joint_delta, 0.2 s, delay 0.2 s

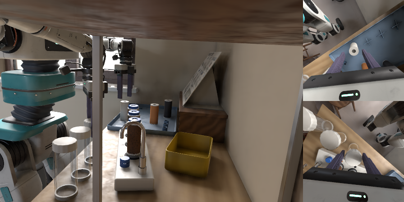R joints 105 43 -113 124 92 -74 41, 360 -160 119, 0 0 -100, -61 79 0, 72. L joints 100 84 -102 138 -90 88 -143, 292 316 143, 0 0 -100, 30 95 -1, 70. Torso joints 383. Base. Camera 707 -806 381, -23 95 -21, 97 24 5

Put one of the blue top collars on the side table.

R508505507503511491497500 L500501501501500500500500 B500500500
